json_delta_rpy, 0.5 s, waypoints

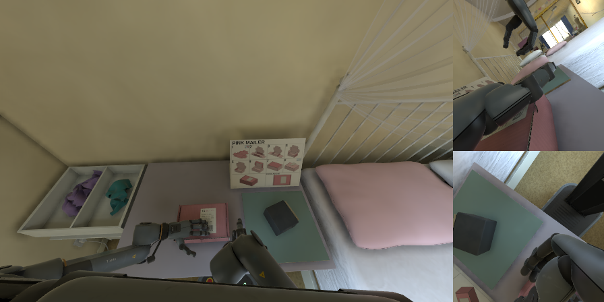R 294 -45 968, 90 -5 -44, -44 -20 -87, 31, tips 15 13 124, 25 61 125, 6 60 124, -14 62 121. L 296 153 821, 8 -46 -88, -27 84 -47, 21, tips 101 -69 63, 29 -106 123, 6 -107 125, -18 -107 121. Base. Head 3 48. Camera 129 4 1597, 67 3 -74, 5 -100 0

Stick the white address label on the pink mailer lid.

{"right": {"position": {"x": 0.1, "y": -0.1, "z": -0.1}, "thumb": {"thumb_x": 0.1, "thumb_y": -0.2, "thumb_z": 0.0}, "index": {"index_x": -0.1, "index_y": 0.1, "index_z": 0.0}, "ring": {"ring_x": -0.3, "ring_y": 0.6, "ring_z": 0.0}}, "left": {"position": {"x": 0.0, "y": 0.1, "z": -4.4}, "thumb": {"thumb_x": 0.2, "thumb_y": -0.3, "thumb_z": 0.3}, "index": {"index_x": -0.1, "index_y": 0.6, "index_z": 1.0}, "middle": {"middle_x": 0.0, "middle_y": -0.3, "middle_z": -1.1}, "ring": {"ring_x": 0.1, "ring_y": -0.3, "ring_z": -0.2}}, "head": {"pan": 0.2, "tilt": 0.0}}
